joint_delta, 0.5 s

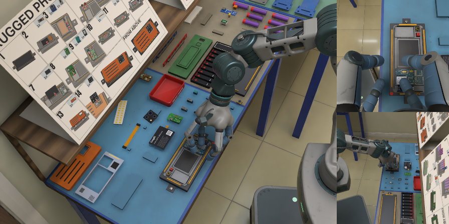R joints 103 -97 23 102 -37 39 91, 459 -41 51, 21 45 -87, 39 -85 -34, 51, tips 0 -37 157, 37 0 158, 0 33 156, -37 0 157. Torso joints 483. Base. Camera 434 551 1061, 12 -58 -81, -99 -10 -8

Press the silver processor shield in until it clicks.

R488522495484480521518508t500500500i500500500m500507503r499500500
